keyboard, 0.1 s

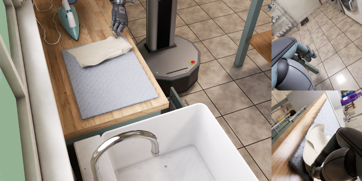R -136 982 1327, -41 89 -21, 36 -5 -93, 0, tips 17 47 149, 20 62 150, 8 52 77, -12 49 68, -26 48 62. L 705 873 1314, 0 100 0, -34 0 94, 114, tips 18 13 147, 25 -124 148, 5 -124 149, -15 -125 145, -33 -123 122. Camera 1879, -2 73 68, 100 3 0

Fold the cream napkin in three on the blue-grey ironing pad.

R> d3 r2 s4 k1 j3
